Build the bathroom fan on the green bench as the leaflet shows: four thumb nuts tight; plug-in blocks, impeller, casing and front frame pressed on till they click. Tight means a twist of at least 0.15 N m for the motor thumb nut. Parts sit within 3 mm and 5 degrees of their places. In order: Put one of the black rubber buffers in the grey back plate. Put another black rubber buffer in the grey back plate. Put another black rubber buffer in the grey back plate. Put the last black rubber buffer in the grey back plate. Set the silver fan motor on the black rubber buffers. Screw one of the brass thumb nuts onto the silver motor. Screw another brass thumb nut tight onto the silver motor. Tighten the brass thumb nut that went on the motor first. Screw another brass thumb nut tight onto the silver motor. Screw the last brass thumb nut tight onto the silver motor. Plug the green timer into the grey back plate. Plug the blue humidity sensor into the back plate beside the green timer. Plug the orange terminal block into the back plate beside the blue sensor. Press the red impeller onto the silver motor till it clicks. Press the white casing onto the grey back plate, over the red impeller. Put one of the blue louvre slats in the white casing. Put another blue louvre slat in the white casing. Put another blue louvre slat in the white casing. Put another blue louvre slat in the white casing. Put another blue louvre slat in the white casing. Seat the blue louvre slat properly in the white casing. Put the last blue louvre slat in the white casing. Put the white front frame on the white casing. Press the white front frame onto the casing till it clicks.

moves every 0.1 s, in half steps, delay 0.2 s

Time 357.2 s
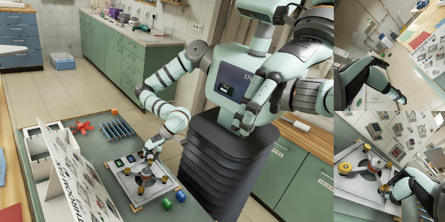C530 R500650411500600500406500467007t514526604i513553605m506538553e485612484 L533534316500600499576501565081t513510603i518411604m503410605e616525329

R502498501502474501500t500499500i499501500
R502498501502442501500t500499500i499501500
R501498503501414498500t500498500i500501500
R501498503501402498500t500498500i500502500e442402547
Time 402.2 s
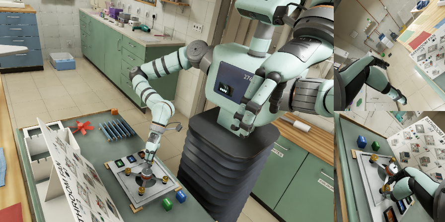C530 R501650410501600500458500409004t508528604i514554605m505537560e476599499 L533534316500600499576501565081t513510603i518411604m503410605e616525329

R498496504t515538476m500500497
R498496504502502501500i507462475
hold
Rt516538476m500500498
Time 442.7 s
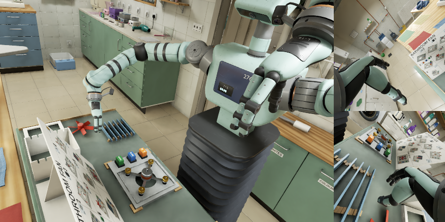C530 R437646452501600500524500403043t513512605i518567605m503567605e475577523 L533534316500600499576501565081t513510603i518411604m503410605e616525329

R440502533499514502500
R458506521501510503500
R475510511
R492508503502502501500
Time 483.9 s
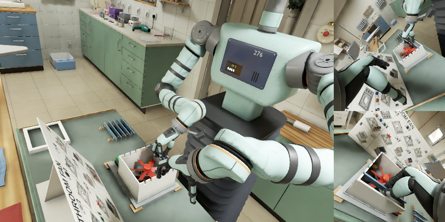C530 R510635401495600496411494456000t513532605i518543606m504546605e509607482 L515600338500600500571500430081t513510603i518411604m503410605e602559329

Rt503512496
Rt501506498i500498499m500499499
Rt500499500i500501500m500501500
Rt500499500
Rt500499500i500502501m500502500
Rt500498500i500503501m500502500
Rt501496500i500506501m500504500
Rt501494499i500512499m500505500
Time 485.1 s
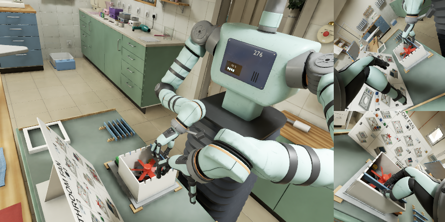C530 R509635401495600496411494456010t513530603i518553606m503552605e509607483 L515600338500600500571500430081t513510603i518411604m503410605e602559329

R502466505t500491502
R487458520500498500500e491496511
R465458539500496500500t499500501e470488533
R445478555501494498500t500505500e455478559
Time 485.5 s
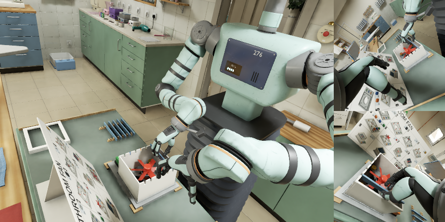C530 R509632401496600496411494455015t513524604i518552605m503551606e510608482 L515600338500600500571500430081t513510603i518411604m503410605e602559329

R432506566503494499500e445466581
R427520573503496499500e443454591
R428522573501496498500e448446593
R430522574501494498500e456442590
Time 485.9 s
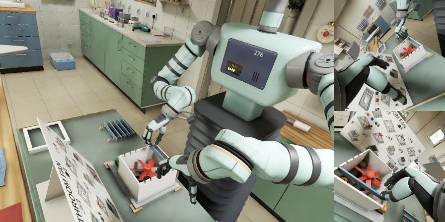C530 R499628411496600497412495452014t513525605i518552605m503551606e501603495 L515600338500600500571500430081t513510603i518411604m503410605e602559329

R431522572e467438586
R432522571503496499500
R431520572503494499500
R429522572501494498500
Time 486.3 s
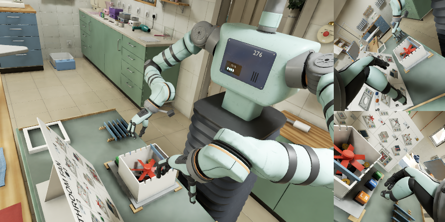C530 R483633427498600497414497449012t513527605i518552605m503551606e491591515 L515600339500600500571500430081t513510603i518411604m503410605e602559329

R429522572501494498500
R430522570e491442544
R432522571500496500500
R440524563500494500500
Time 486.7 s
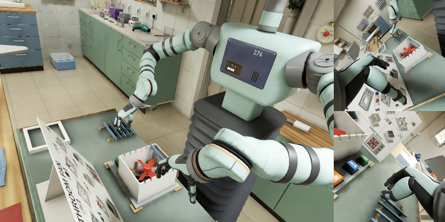C530 R469638441499600499416498445012t513527605i518552605m503551606e489577529 L515599339500600500571500430081t513510603i518411604m503410605e602559329

R449528552501496498500
R467530536501498498500
R486528518
R498522504
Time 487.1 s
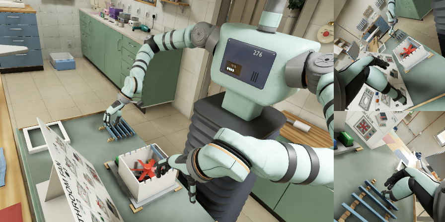C530 R453645457500600499419500442012t513527605i518552605m503551606e488568535 L515599339500600500571500430081t513510603i518411604m503410605e602559329

R502512501
hold
hold
hold
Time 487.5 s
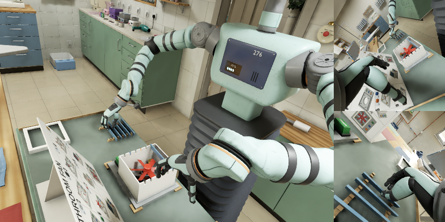C530 R451651459500600499419500442012t513527605i518552605m503551606e489570535 L515599339500600500571500430081t513510603i518411604m503410605e602559329

hold
R503498499500498500500
R503496497
R503496497
hold
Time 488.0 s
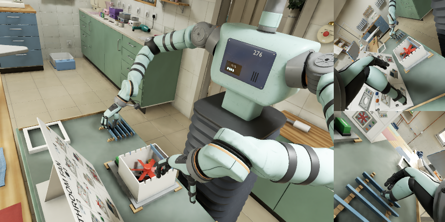C530 R451651459500600499419500441012t513527605i518552605m503551606e489570535 L515599339500600500571500430081t513510603i518411604m503410605e602559329

hold
R503502499500504500500
R501510498500508500500
R498514499
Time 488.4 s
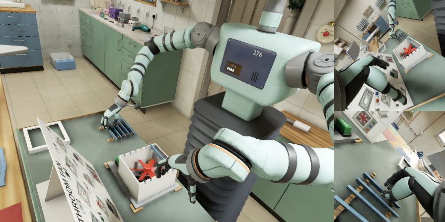C530 R451651458500600499419500441012t513527605i518552605m503551606e489570535 L515599339500600500571500430081t513510603i518411604m503410605e602559329

R500512500501502503500
R502508501
R502504501
hold
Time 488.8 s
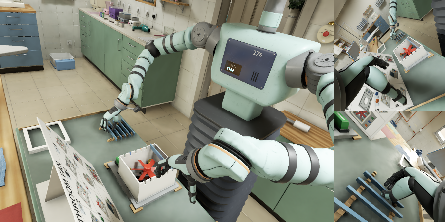C530 R451654458500600500417500444012t513527605i518552605m503551606e490574534 L515599339500600500571500430081t513510603i518411604m503410605e602559329

R503498499
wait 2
Rt500503500i500497500m500496500
Rt500505500i500495500m500494500
Rt499505500i500495500m500494500
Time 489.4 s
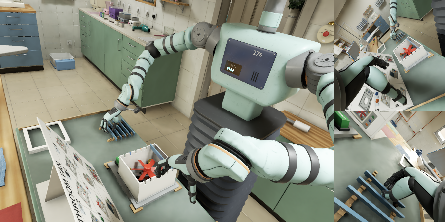C530 R451655458500600500417500444012t513527605i518552605m503551606e490575533 L515599339500600500571500430081t513510603i518411604m503410605e602559329

Rt499505500i500495500m500494500
Rt500505500i500494500m500495499
Rt500503499i500498499m500498499
Rt501507497i500497498m500497498
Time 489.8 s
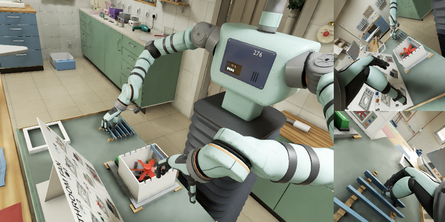C530 R451655458500600500417500444002t513531605i518546606m503546606e490575533 L515599339500600500571500430081t513510603i518411604m503410605e602559329

Rt501511495i499495496m500496497
Rt501513495
R504494502t501514496i499494497m501494498
R505480498t502512496
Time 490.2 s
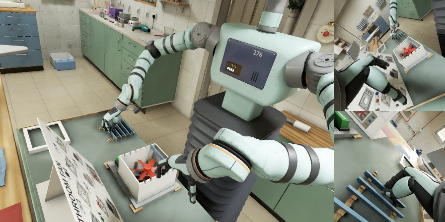C530 R451655458500600500417500444000t513531605i518544606m503544606e490575533 L515599339500600500571500430081t513510603i518411604m503410605e602559329

R510464491500502500500
R524456476
R540452459500502500500e491498490
R554450443500504500500t500512496i500491496e490510478
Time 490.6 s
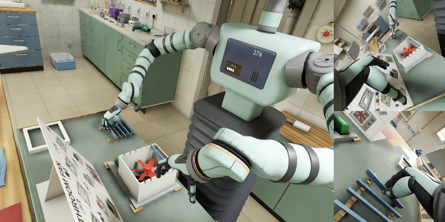C530 R452651457500600500417500445000t513533604i517545606m504544606e490573534 L515599339500600500571500430081t513510603i518411604m503410605e602559329

R560448433500504500500
R564448430500504500500
R564448430501504498500
R564448430501504498500i500493497
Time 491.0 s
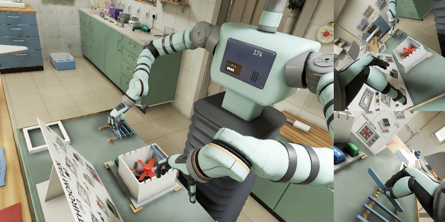C530 R460642448500600500416499447000t514533605i517545605m504544606e488575530 L515599339500600500571500430081t513510603i518411604m503410605e602559329

R564448430500504500500
R565448430500504500500e497542418
R565448430500504500500e501538409
R564448430500504500500
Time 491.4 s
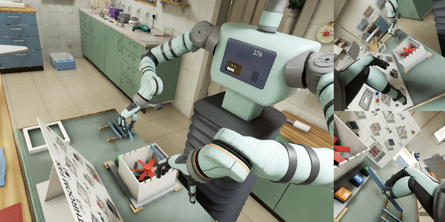C530 R475630430500600500414500450000t514533605i518545605m504544606e487585517 L515599339500600500571500430081t513510603i518411604m503410605e602559329

R564448430500504500500
R563450431500504500500
R563456431502504501500
R565480432501504503500e544526399
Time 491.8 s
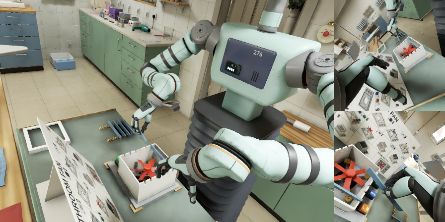C530 R489619414501600499412500452000t514533605i518545605m504544606e490594496 L515600338500600500571500430081t513510603i518411604m503410605e602558329

R558508438499506502500e538514423
R540538459e518504460
R521556483500504500500e497494492
R505552498e489494506
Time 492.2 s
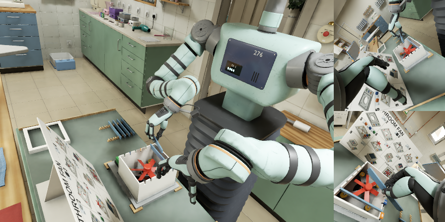C530 R503615399500600500410500456000t513533605i518545605m504544606e499600474 L515600338500600500571500430081t513510603i518411604m503410605e602559329

R498536504
R498522505
R500510504
hold
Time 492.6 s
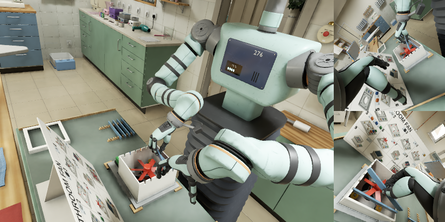C530 R505626396500600500409500458000t513533605i518545605m504544606e499599474 L515600338500600500571500430081t513510603i518411604m503410605e602559329

hold
hold
hold
R499498502
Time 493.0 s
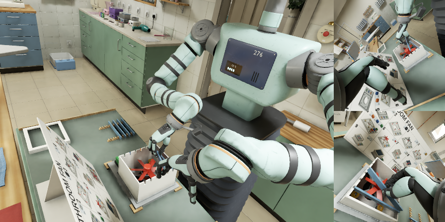C530 R505628396500600500409500457000t513533605i518545605m504544606e498599474 L515599338500600500571500430081t513510603i518411604m503410605e602559329

hold
R501498503499498502500
R503498503498492504500
R503498503499486506500
R501498503499484506500
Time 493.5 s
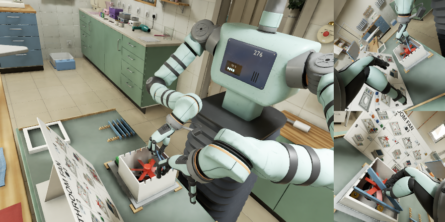C530 R505628396499600500410499457000t513533605i518545605m504544606e498599474 L515600338500600500571500430081t513510603i518411604m503410605e602559329

R500498504499486506500i499493498m500494497
R502498505499486506500
R501498503499486508500
R503498503499486508500
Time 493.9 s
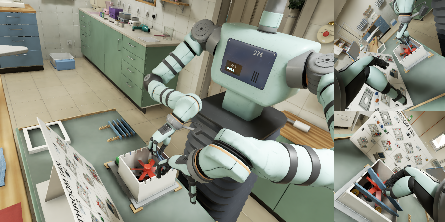C530 R505628397494600499415495448000t513533605i519545605m504544606e494596476 L515600338500600500571500430081t513510603i518411604m503410605e602559329

R503498503499486506500
R501500503499484506500
R501502503500488504500e482482501
R500504504
